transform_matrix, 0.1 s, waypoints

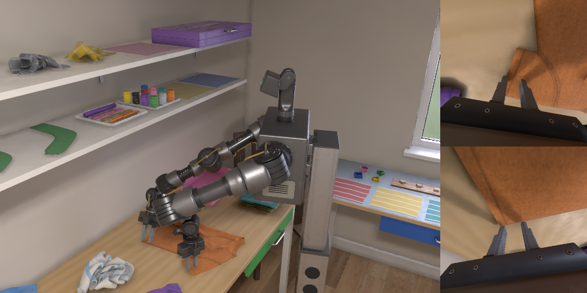R 643 25 25, 11 41 -91, -97 26 0, 31. L 389 154 20, 0 0 -100, -64 -77 0, 25. Base. Camera -11 1496 1152, 19 -90 -38, -98 -21 2
right matrix: -0.234 -0.966 0.108 0.643 -0.877 0.258 0.406 0.025 -0.420 0.000 -0.907 0.025; gripper: 0.031
left matrix: 0.770 -0.638 -0.004 0.389 -0.638 -0.770 0.000 0.154 -0.004 0.003 -1.000 0.020; gripper: 0.025
base: 0.000 0.000 0.000

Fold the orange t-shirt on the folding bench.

right matrix: -0.231 -0.967 0.105 0.644 -0.875 0.254 0.412 0.026 -0.425 0.004 -0.905 0.023
left matrix: 0.775 -0.632 -0.002 0.388 -0.632 -0.775 -0.003 0.155 0.000 0.004 -1.000 0.019
base: 0.000 0.000 0.001
